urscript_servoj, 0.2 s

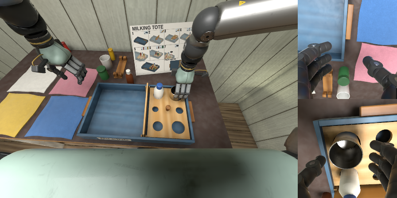R joints 124 33 -120 120 -67 19 -4, 457 -155 927, 0 0 -100, -100 5 0, 78, tips 0 -49 145, 23 47 147, 0 47 146, -23 47 147. L joints 150 52 -134 119 -82 32 52, 440 326 1035, -1 2 -100, 5 100 2, 56, tips 0 37 145, 23 -35 147, 0 -36 147, -23 -35 147. Torso joints 655. Base. Head 0 58. Camera 123 0 1367, 53 0 -85, 0 -100 0
servoj([2.1669, 0.5748, -2.0991, 2.0975, -1.1661, 0.3291, -0.0628]) # right
rq_move(98) # right
set_thumb([0.000, -0.049, 0.145]) # right
set_index([0.023, 0.047, 0.147]) # right
set_middle([0.000, 0.047, 0.146]) # right
set_ring([-0.023, 0.047, 0.147]) # right
servoj([2.6095, 0.9061, -2.3463, 2.0696, -1.4278, 0.5531, 0.9039]) # left
rq_move(143) # left
set_thumb([0.000, 0.037, 0.145]) # left
set_index([0.023, -0.035, 0.147]) # left
set_middle([0.000, -0.036, 0.147]) # left
set_ring([-0.023, -0.035, 0.147]) # left
set_torso([0.655])
set_base([0.000, 0.000, 0.0000])
set_head([-0.0008, 1.0136])

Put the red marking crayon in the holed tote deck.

servoj([2.2372, 0.5801, -2.0677, 2.0869, -1.2084, 0.4194, -0.0762]) # right
rq_move(114) # right
set_thumb([0.000, -0.045, 0.145]) # right
set_index([0.023, 0.043, 0.147]) # right
set_middle([0.000, 0.042, 0.146]) # right
set_ring([-0.023, 0.042, 0.147]) # right
servoj([2.6079, 0.9058, -2.3465, 2.0693, -1.4266, 0.5518, 0.9043]) # left
rq_move(141) # left
set_base([0.000, 0.000, 0.0002])
